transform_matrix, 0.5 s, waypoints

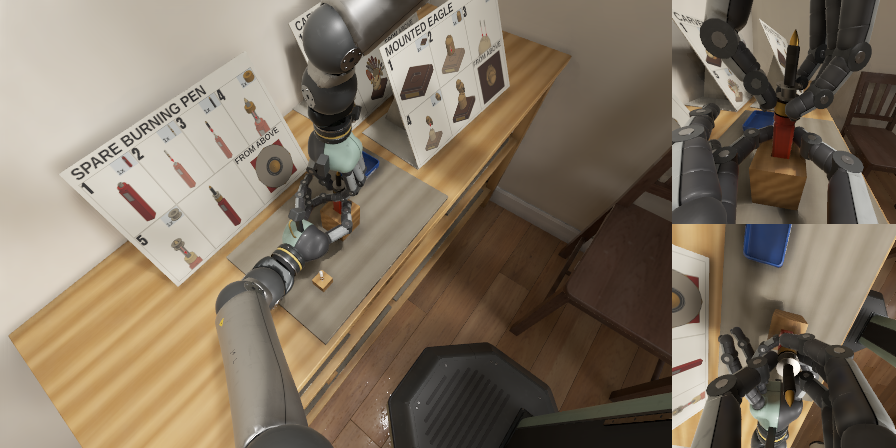R 565 -25 155, 1 -1 -100, -94 -34 0, 19, tips 0 -15 143, 23 4 142, 0 21 147, -23 4 142. L 560 -19 109, 11 -99 -8, -99 -11 1, 15, tips 0 17 144, 23 -78 145, 0 -16 146, -23 -84 143. Base. Camera 266 284 717, 37 -37 -85, -75 -66 -5
right matrix: 0.337 -0.941 0.007 0.565 -0.941 -0.337 -0.014 -0.025 0.016 -0.002 -1.000 0.155; gripper: 0.019; thumb: 0.000 -0.015 0.143; index: 0.023 0.004 0.142; middle: 0.000 0.021 0.147; ring: -0.023 0.004 0.142
left matrix: 0.017 -0.994 0.111 0.560 -0.083 -0.112 -0.990 -0.019 0.996 0.007 -0.084 0.109; gripper: 0.015; thumb: 0.000 0.017 0.144; index: 0.023 -0.078 0.145; middle: 0.000 -0.016 0.146; ring: -0.023 -0.084 0.143
base: 0.000 0.000 0.000

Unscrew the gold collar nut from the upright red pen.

right matrix: 0.994 -0.109 -0.006 0.562 -0.109 -0.994 -0.016 -0.024 -0.004 0.017 -1.000 0.155; gripper: 0.004; thumb: 0.000 0.001 0.136; index: 0.023 0.005 0.142; middle: 0.000 0.001 0.140; ring: -0.023 0.005 0.142
left matrix: 0.017 -0.993 0.113 0.561 -0.085 -0.115 -0.990 -0.019 0.996 0.007 -0.086 0.109; gripper: 0.001; thumb: 0.000 -0.002 0.136; middle: 0.000 0.017 0.128; ring: -0.023 -0.089 0.140
